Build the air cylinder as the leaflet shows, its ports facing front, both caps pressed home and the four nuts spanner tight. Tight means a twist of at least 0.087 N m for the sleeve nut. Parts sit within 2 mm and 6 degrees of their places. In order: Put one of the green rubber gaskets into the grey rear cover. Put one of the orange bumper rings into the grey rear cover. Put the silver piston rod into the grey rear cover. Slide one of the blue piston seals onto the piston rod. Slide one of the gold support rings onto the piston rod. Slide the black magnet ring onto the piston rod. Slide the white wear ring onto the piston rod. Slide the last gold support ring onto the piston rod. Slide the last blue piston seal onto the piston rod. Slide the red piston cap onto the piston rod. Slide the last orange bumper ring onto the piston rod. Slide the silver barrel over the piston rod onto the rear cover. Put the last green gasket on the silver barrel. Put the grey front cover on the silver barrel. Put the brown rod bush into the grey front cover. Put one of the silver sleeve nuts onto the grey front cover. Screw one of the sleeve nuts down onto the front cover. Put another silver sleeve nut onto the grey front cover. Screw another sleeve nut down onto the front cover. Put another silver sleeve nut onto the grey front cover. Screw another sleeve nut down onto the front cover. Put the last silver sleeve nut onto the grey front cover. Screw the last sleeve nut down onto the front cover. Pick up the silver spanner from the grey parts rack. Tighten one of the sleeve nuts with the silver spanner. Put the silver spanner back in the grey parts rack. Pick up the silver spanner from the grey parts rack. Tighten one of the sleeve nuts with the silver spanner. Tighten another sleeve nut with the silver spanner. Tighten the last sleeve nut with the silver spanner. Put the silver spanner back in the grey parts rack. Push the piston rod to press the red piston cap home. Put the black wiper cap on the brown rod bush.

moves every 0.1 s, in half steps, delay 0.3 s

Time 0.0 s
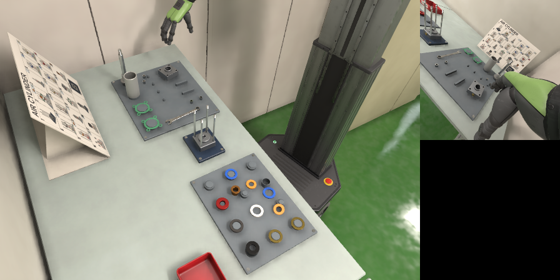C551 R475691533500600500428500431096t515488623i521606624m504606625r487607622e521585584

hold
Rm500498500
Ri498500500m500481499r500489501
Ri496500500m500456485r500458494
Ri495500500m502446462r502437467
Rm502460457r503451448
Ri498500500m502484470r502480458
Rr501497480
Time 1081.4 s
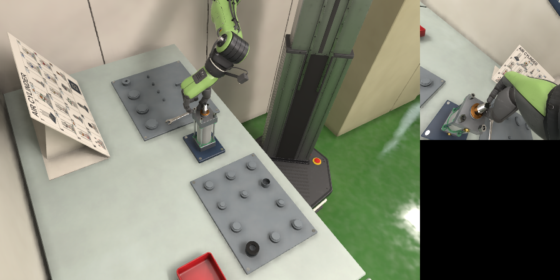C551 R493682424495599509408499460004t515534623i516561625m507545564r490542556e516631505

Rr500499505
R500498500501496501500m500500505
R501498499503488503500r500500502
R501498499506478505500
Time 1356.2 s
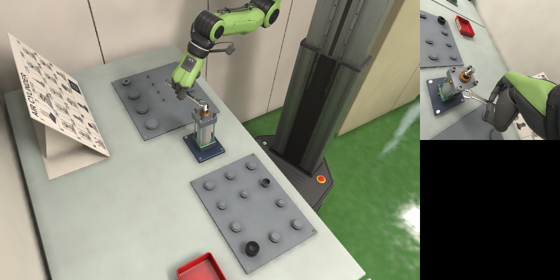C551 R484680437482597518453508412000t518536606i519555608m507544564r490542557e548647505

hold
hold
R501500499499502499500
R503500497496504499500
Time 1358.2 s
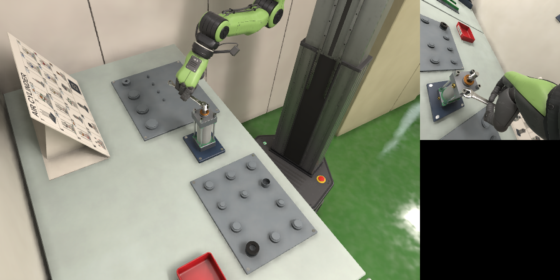C551 R487680436480597512454501411000t518536606i519555608m507544564r490542557e551648507

R499500501
Rt501503499
R501500501
hold
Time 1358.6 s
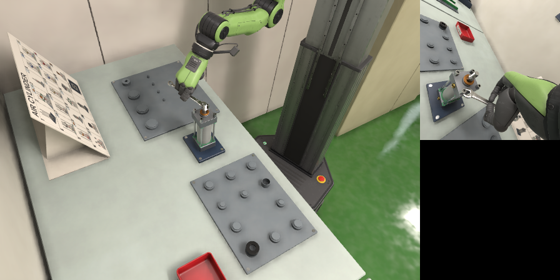C551 R487681436480597512453501412000t518536606i519555608m507544564r490542557e551648507

R503500500
R504500498i501495497
hold
R506500500
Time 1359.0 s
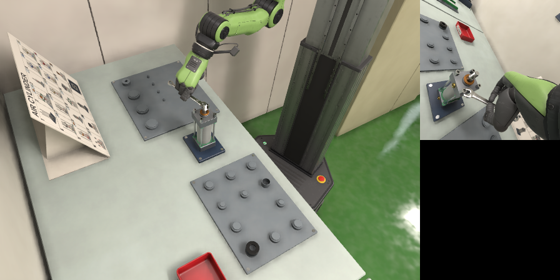C551 R487681436480597512453501412000t518536606i519555608m507544564r490542557e551648507

R504500498500500500500
hold
R501500499
hold
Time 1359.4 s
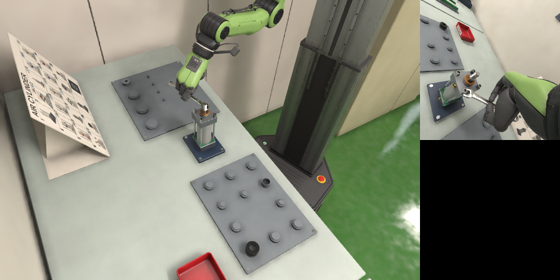C551 R488681436480597512453501412000t518536606i519555608m507544564r490542557e552648507

hold
R500500500504502496500
R500502500505504491500
R501502499
R503502500
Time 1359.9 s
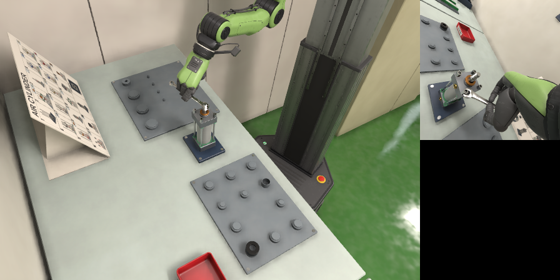C551 R488681436481597512453502412000t518536606i519555608m507544564r490542557e551648507

R504500501
R504498501
hold
R501500499
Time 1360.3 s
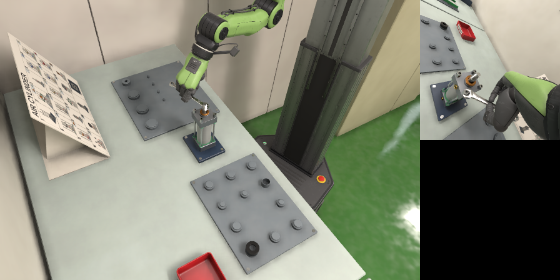C551 R488681436484598514452505413000t518536606i519555608m507544564r490542557e551647506

hold
hold
hold
R501500501501504496500
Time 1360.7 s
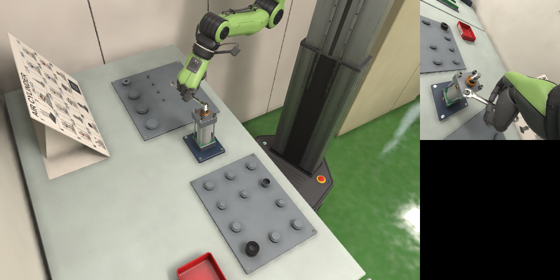C551 R489681436484598514452505413000t518536606i519555608m507544564r490542557e551647506

R500502503502508491500
R499504504502510491500
R500504506500510492500
R500504506498512493500
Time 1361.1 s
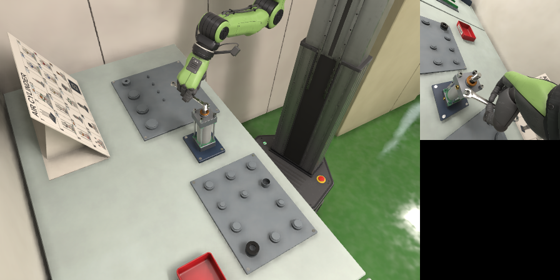C551 R489681436487598515450507413000t518536606i519555608m507544564r490542557e551647505

R502502507497512495500
R502502507498512493500
R502504507498510493500t500505497i501496498
R503504505498506496500
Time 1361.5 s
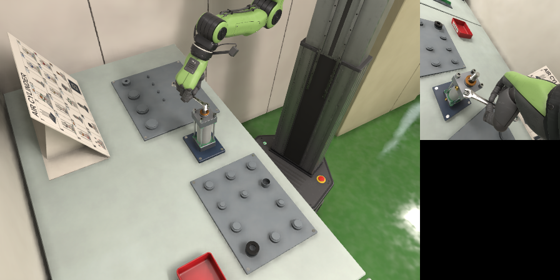C551 R489682437494599515443509418000t518536607i519555608m507544564r490542557e550647505

R503502505
hold
hold
R503502505500504497500
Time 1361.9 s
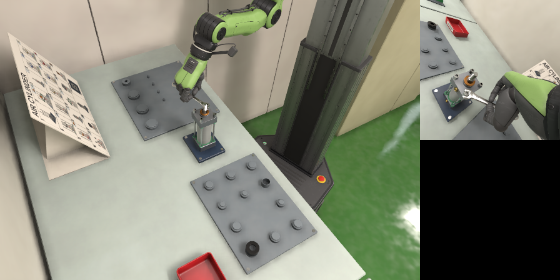C551 R489683437497599514439510421000t518536606i519555608m507544564r490542557e549647505

R503502505500506497500
R505502507500506497500
R505502507500506497500
R503504505500504497500
hold
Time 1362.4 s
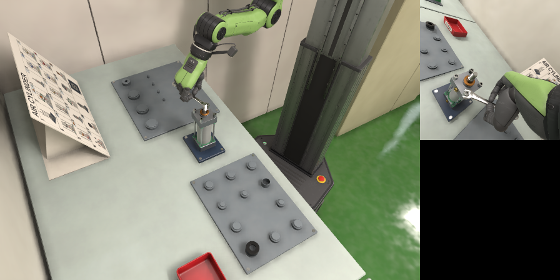C551 R490683438499599514437510423000t518536606i519556608m507544564r490542557e549647506

hold
hold
R503502505499504499500
R505502507500506497500
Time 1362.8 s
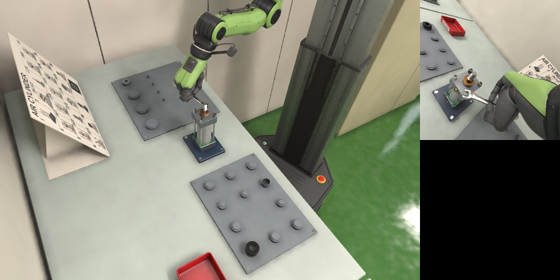C551 R490683438501599514435511424000t518536606i519556608m507544564r490542557e549647506

R505504510500506497500
R505504507500506497500
R505502507500504497500
R503502505
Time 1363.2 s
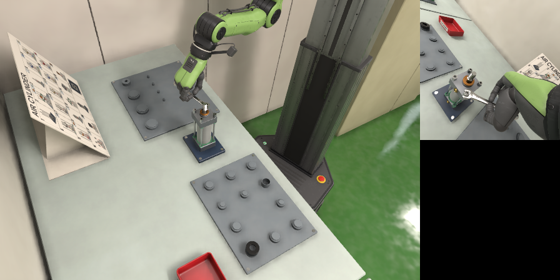C551 R490683438502599513433511426000t518536606i519556608m507544564r490542557e549647506

hold
hold
hold
hold
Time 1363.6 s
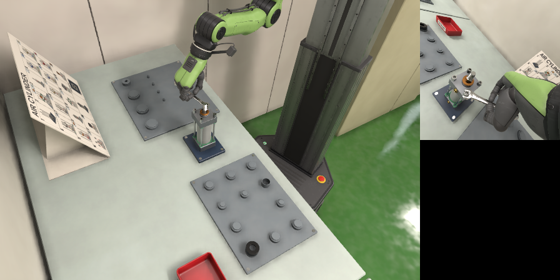C551 R490683439504599513432512428000t518536606i519556608m507544564r490542557e549647506

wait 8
R501500501500494503500
R500500500502490504500
R500498497503486505500
R498496496503484508500
R498496493503484508500
R498496493502486507500
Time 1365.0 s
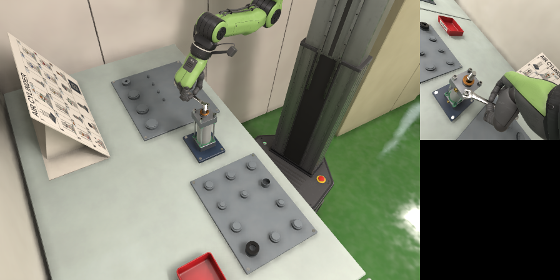C551 R490683439501599514435511425000t518536606i519556608m507544564r490542557e549647506

R500496494502490504500
R501498496500494503500
R500498497
R499498501
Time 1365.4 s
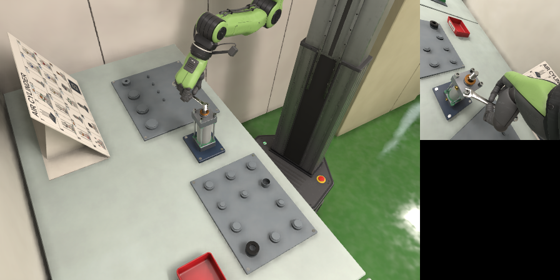C551 R489682438495599516442510419000t518536606i519556608m507544564r490542557e549647505

R496498502500500503500
R493498502
R493498502
R492496500501500501500
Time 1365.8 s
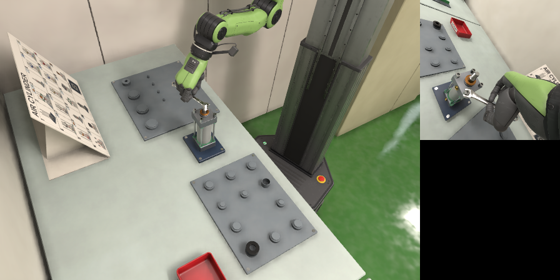C551 R489682437493599516443509418000t518536606i519556608m507544564r490542557e549647505

R493498502
R492498503500500503500
R495498503
R496498502
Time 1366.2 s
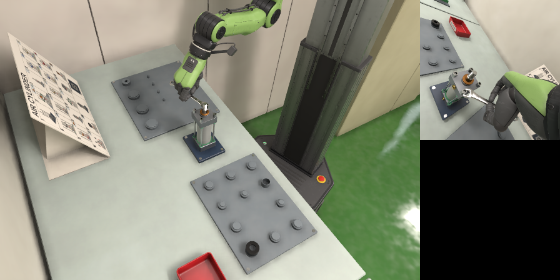C551 R487681438492598516444509418000t518536606i519556608m507544564r490542557e548647505

R497498500
hold
hold
hold
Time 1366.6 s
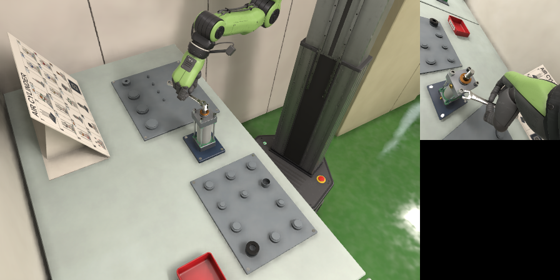C551 R486681438491598516443508418000t518536606i519555608m507544564r490542557e548647506

R497500503
R495500503503502500500
R490500505503504497500
R487498502504506496500
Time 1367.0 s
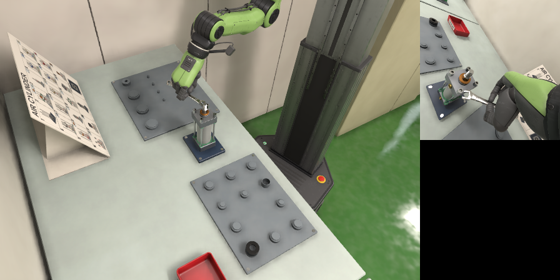C551 R486681438491598516443508418000t518536606i519555608m507544564r490542557e547647506

R485496502504506496500
R482496502505508494500
R482498500505508494500
R481498497505508494500
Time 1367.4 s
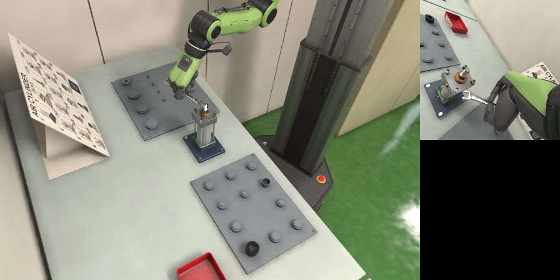C551 R483681439494598519441512420000t518536606i519555608m507544564r490542557e544646505

R480500495505508494500
R480502493505510491500
R484502491505510491500
R485502489504508493500
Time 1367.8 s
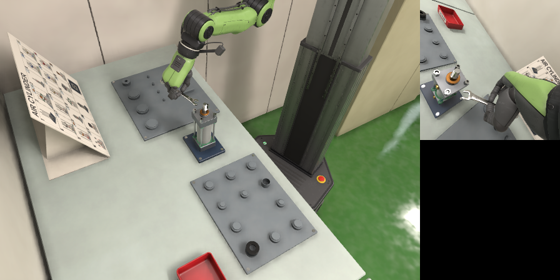C551 R479681439500597523437518425000t518536606i519555608m507544564r490542557e540643501

R488502489503506494500
R490504491503506494500
R494504492503506494500
R497502492501506496500
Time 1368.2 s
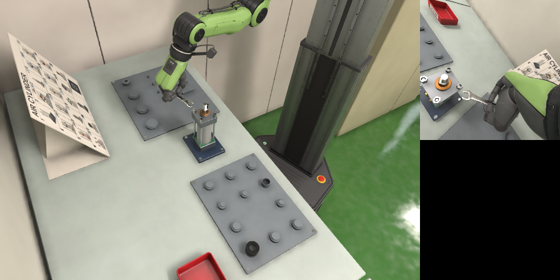C551 R476681437507596526433524429000t518536606i519555608m507544564r490542557e535640497

R498502493500504497500
R498502496501502499500
hold
R501498499500500500500
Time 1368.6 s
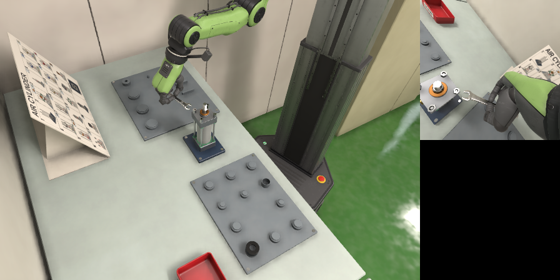C551 R476682435511596526432527432000t518536606i519555608m507544564r490542557e533639494

hold
hold
R501500501497500503500
R503502500495500506500
R504502498490500508500
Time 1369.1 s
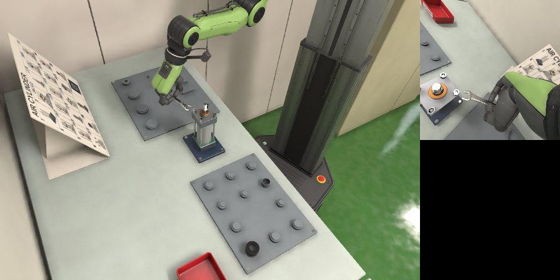C551 R476682435512596527432527432000t518536606i519555608m507544564r490542557e533639493

R507502498488500511500
R507502498488498511500
R507502498489498509500
R505502497493500505500
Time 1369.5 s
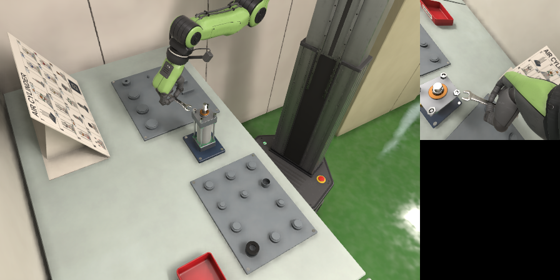C551 R476683434508597522431521431000t518536606i519555608m507544564r490542557e536641497

R505502497
hold
R504500498
hold
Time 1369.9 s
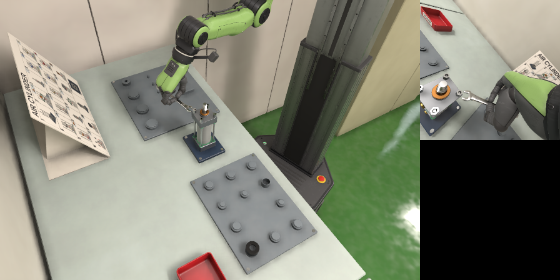C551 R477683434503599516430513430000t518536606i519555608m507544564r490542557e539643499

R503500500500500500500
hold
hold
Rt502504498i500496498
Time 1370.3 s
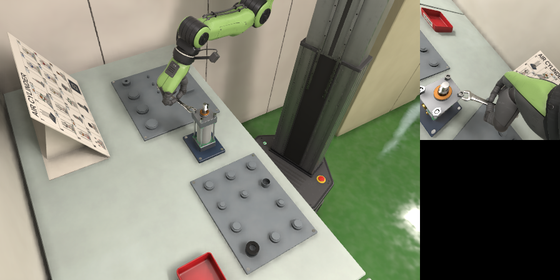C551 R478683434503599515430513430000t518536606i519555608m507544564r490542557e539643499

R500498497
R503498497
hold
R503500500500500500500
R503500500t499504499i501496498
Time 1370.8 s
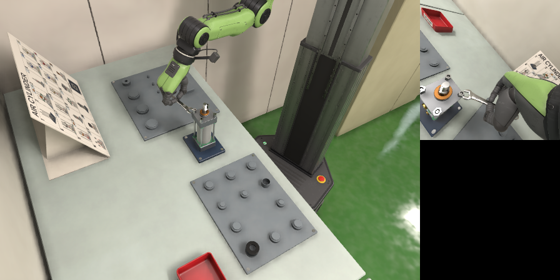C551 R478683433503599515430513429000t518536606i519555608m507544564r490542557e539643499

R504500498
hold
hold
R501500499
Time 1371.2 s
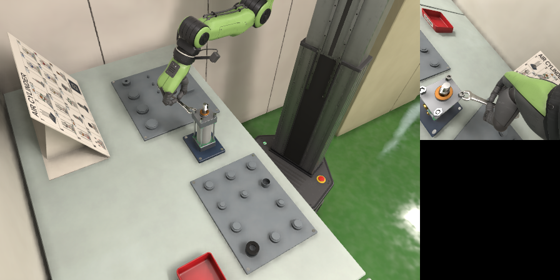C551 R478683433503599515430513429000t518537606i519555608m507544564r490542557e539643499

R500500500
R497498500
R497498500t501502498
Rt500501498i500497498m500500501r500500501
Rt500501499m500500502r500500502
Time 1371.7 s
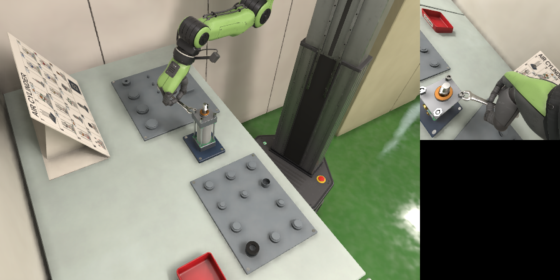C551 R478683433503599515430513429000t518537607i519555608m507544564r490542557e539643499

R500500500t500502499m500500503
R501500499
R504500498r500499501
R504500498
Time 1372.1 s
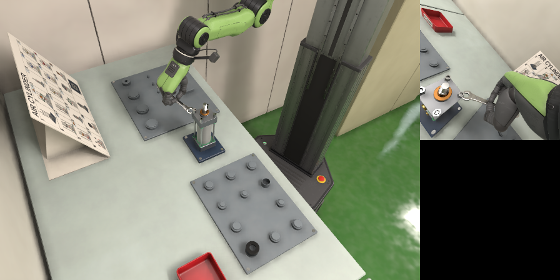C551 R478683433503599515430513429000t518537606i519554608m507544566r490542559e539643499

hold
R501500499t500501500i500499500
hold
R501500499t500502500i500498500
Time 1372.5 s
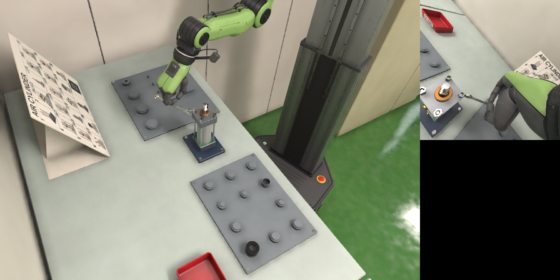C551 R478683433503599515430513429000t518538605i519552607m507544567r490541560e539643499

Rt500502499i500498499m500500499r500501499
Rt500503499i500497499
Rt500503499m500500498r500501498
hold
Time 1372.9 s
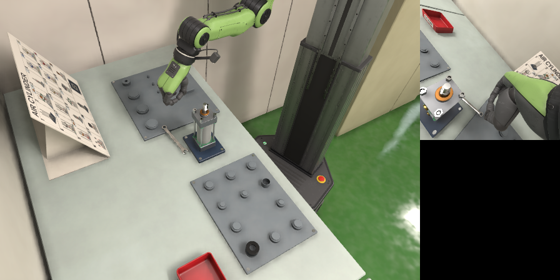C551 R478683433503599515430513429000t518539606i519551607m507544567r490541560e539643499

Rt500503499
Ri500497499m500500499r500500499
hold
Ri501497498
Rt501504498i501497498
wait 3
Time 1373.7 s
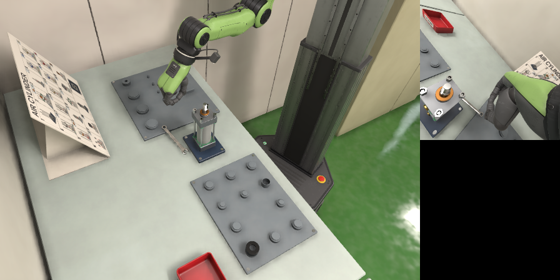C551 R478683433503599515430513429000t518540606i520551607m507544565r490542557e539643499

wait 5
Ri500497499
Rt500500503i499503506m499499504
Rt500487514i498520517m499499523r500500501
Rt498466519i500538518m498522551r500499504
Rt497458513i502545509m499549553r500499505
Rt500467504i505533500m501554533r500499506
Rt500482499i505516497m502535509r500499505
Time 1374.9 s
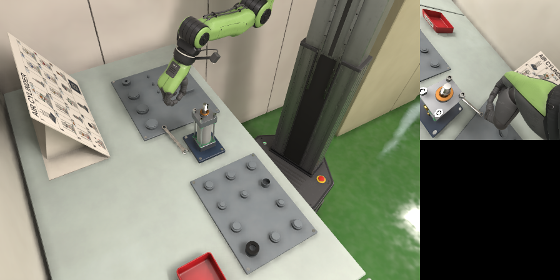C551 R478683433503599515430513429005t518532616i518564621m506541581r490542558e539643499

Rt499490498i503506498m501519500
Rm500511499
Rm500507500
hold
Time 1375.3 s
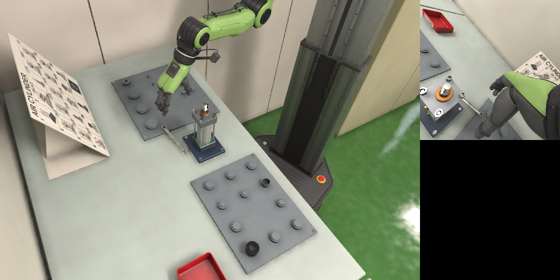C551 R478683433503599515430513429094t516492624i523604625m506597626r490540565e539643499

R497500503t500505501i500493501m500495500
R489502509501504501500t500504501m500495500
R478502515501506501500t500508501i500492501m500489500
R466502523502508504500t500506500i500494500m500495500
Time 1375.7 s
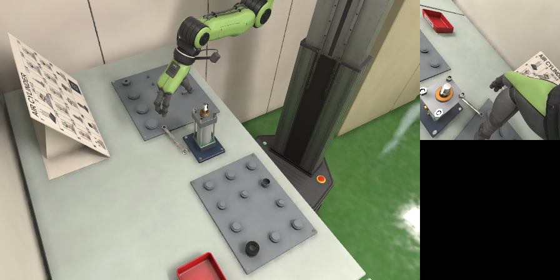C551 R478683433503599515430513429096t515488623i523605624m506606625r490540566e539643499

R458508529500510506500t500512500i500487500m500490500
R455518529497514506500t500511500m500489500
R459530525496516504500t500512500i500491500m500488500
R468544517495514503500t500511500i500494500m500488500
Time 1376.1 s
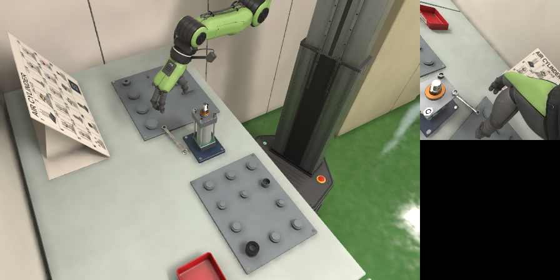C551 R473684437502599516427512433082t515498624i523594625m506596625r490540566e536642501

R475554513492512503500t500511500i500489500m500488500
R484560509492510503500t500510500i500488500m500489500
R490560508492508500500t500509500i500488500m500488500
R497562503492506500500t500509500i500490500m500495500
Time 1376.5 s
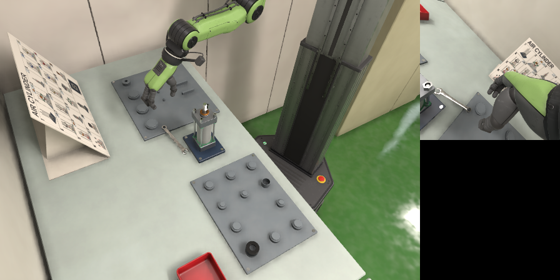C551 R465691441501599513420508440053t515513625i523582625m506580625r490540566e533641504

R503560497492504500500t500509500i500496500m500495500
R508556494493502499500t500504500i500496500m500496500
R511546491t500500499i500499500m500499500
R509534490497500497500t500504499i500496500m500497499
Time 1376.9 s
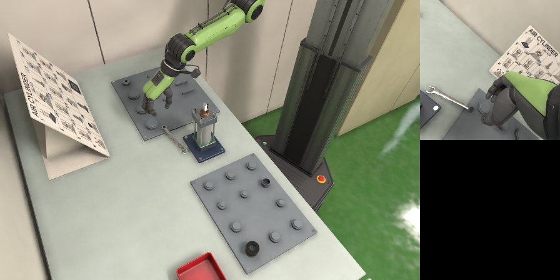C551 R463704442501600507417504444029t515524625i523567625m506569626r490540566e534641504

R507520493t500502500i500499500m500499500
R504508496t500503499i500499499m500497499
Rt500500501i500501500m501500500
Rm500501500
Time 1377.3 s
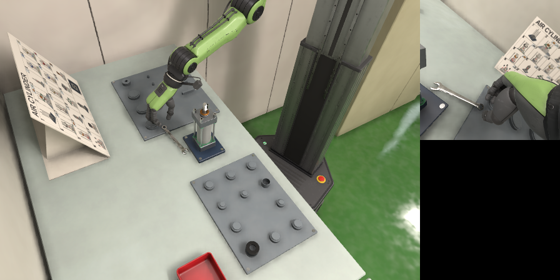C551 R465713440502600503417504445021t515529624i523564625m506565625r490540566e534641501

hold
hold
R500504500496502502500
R500508497492502503500
R501514499492502506500
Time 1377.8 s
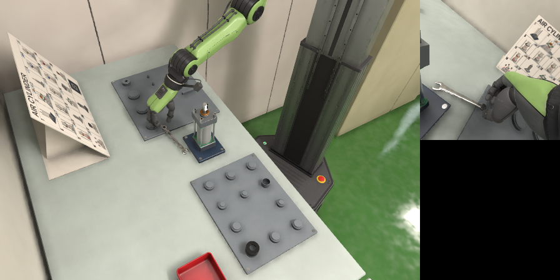C551 R466714439503600503417504445021t515529625i523565625m506565625r490540566e534641501

R503516500493500505500m500499500
R504516501495500503500
R501514499495500503500
R500510500
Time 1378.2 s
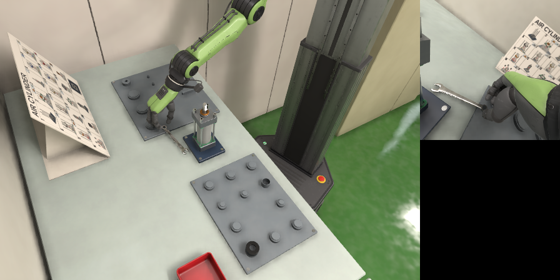C551 R466716439500600498416499445021t515529625i523565625m506565625r490540566e535641502

R500506500
R500504500
Rt500500499
hold
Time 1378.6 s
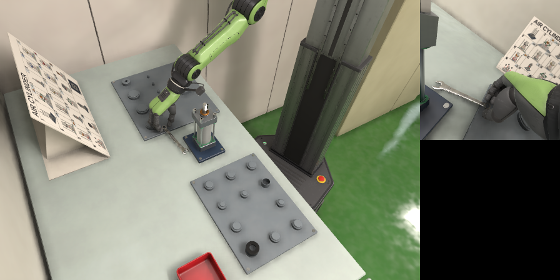C551 R466718439498600496416496446020t515529625i523565625m506564625r490540566e535642501

hold
hold
hold
Rt500504500i500495500m500496500
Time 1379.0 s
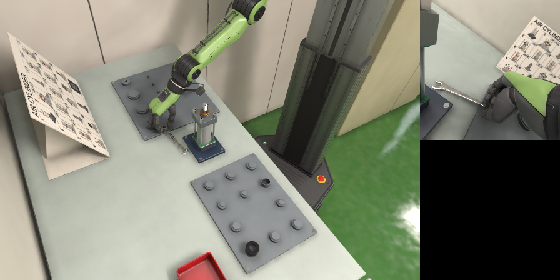C551 R466718439498600496416496446021t515529624i523565625m506564625r490540566e535641501

hold
Ri500495500m500495500
Rt500504500i500495500m500495500
Ri500495500m500495500
Rt500504500i500494500m500495500
